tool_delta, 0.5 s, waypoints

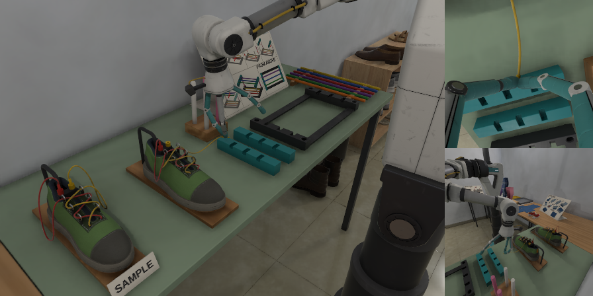R 12 517 879, 13 99 8, 0 -8 100, 82, tips 0 -5 200, 3 2 198, -116 67 180. Camera 1419, 0 54 84, 100 -1 0

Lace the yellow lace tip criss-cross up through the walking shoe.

R488523461501503491499t500507498i495492497m499500501
